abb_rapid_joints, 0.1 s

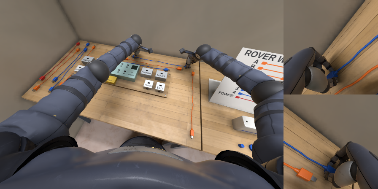R joints 69 39 -78 70 47 -57 51, 702 -283 775, 0 0 -100, 98 -18 0, 3, tips 15 34 124, 16 59 125, 6 44 69, -10 40 61, -21 40 55. L joints 70 0 -63 30 29 -55 19, 778 110 775, 6 30 -95, -98 20 0, 3, tips 15 -33 124, 16 -59 125, 6 -44 71, -10 -40 62, -21 -40 56. Torso joints 604. Base. Camera 117 5 1299, 51 4 -86, 8 -100 0
T_ROB_R: MoveAbsJ [69.2,39.1,-78.4,70.4,47.2,-56.6,51.3], vmax, fine, tool0;
T_ROB_R: g_MoveTo 2.9;
T_ROB_R: Set_thumb [14.9,33.6,124.1];
T_ROB_R: Set_index [15.8,59.5,125.4];
T_ROB_R: Set_middle [6.5,43.6,69.1];
T_ROB_R: Set_ring [-9.6,40.2,60.7];
T_ROB_R: Set_little [-20.7,39.9,54.7];
T_ROB_L: MoveAbsJ [70.3,0.0,-63.3,29.8,28.7,-54.6,19.4], vmax, fine, tool0;
T_ROB_L: g_MoveTo 3.2;
T_ROB_L: Set_thumb [15.1,-33.5,124.2];
T_ROB_L: Set_index [15.7,-59.4,125.2];
T_ROB_L: Set_middle [6.5,-44.0,70.5];
T_ROB_L: Set_ring [-9.8,-40.0,62.3];
T_ROB_L: Set_little [-20.9,-39.5,56.2];
Set_torso [603.7];
Set_base [0.0,0.0,0.0];

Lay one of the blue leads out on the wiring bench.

T_ROB_R: MoveAbsJ [69.2,39.0,-78.4,70.2,47.2,-56.5,51.2], vmax, fine, tool0;
T_ROB_R: g_MoveTo 0.6;
T_ROB_R: Set_thumb [16.0,45.3,120.5];
T_ROB_R: Set_index [17.6,48.0,121.3];
T_ROB_R: Set_middle [6.5,43.6,65.6];
T_ROB_R: Set_ring [-9.7,40.2,58.7];
T_ROB_R: Set_little [-20.9,40.2,52.4];
T_ROB_L: MoveAbsJ [70.3,-0.2,-63.3,29.1,28.8,-54.4,19.2], vmax, fine, tool0;
T_ROB_L: g_MoveTo 0.0;
T_ROB_L: Set_thumb [16.0,-44.3,121.1];
T_ROB_L: Set_index [17.5,-48.3,121.4];
T_ROB_L: Set_middle [6.5,-44.0,67.0];
T_ROB_L: Set_ring [-9.8,-39.9,58.8];
T_ROB_L: Set_little [-20.8,-39.5,53.9];
